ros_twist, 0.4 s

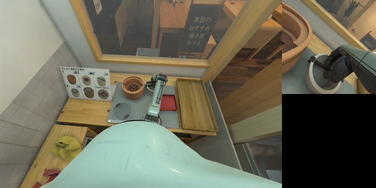R 721 -196 68, 0 0 -100, 100 -7 0, 25, tips 20 33 148, 31 77 150, 9 77 149, -13 49 72. Camera 100 -7 876, 55 -6 -84, -10 -99 0

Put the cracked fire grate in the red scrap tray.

twist: {linear: {x: -0.006, y: 0.031, z: 0.156}, angular: {x: 0.00, y: 0.00, z: 0.00}}
gripper: {position: 0.033}
thumb: {thumb_x: 0.000, thumb_y: 0.001, thumb_z: 0.000}
index: {index_x: 0.000, index_y: 0.003, index_z: 0.000}
middle: {middle_x: 0.000, middle_y: 0.004, middle_z: 0.001}
ring: {ring_x: 0.000, ring_y: 0.000, ring_z: 0.010}
